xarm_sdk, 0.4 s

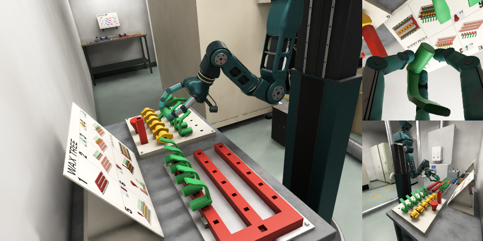R 510 -31 1045, 88 -4 -48, 44 48 76, 35, tips 0 -23 154, 24 14 154, -23 13 155. Base. Camera 688 685 1369, -26 -86 -44, -93 34 -13
arm.set_servo_cartesian([510.4, -31.5, 1045.3, 122.1, 26.0, 102.6])
arm.set_gripper_position(201)
arm.move_thumb(0.0, -23.2, 154.0)
arm.move_index(23.5, 13.6, 154.4)
arm.move_middle(-23.3, 13.4, 155.3)
base.move(0.0, 0.0, 0.0)

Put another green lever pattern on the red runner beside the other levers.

arm.set_servo_cartesian([557.1, 71.2, 1044.0, 115.4, 6.5, 83.5])
arm.set_gripper_position(117)
arm.move_thumb(0.0, -7.0, 147.3)
arm.move_index(17.0, 9.9, 152.1)
arm.move_middle(-17.4, 9.5, 153.2)
base.move(-0.1, 0.0, 0.0)
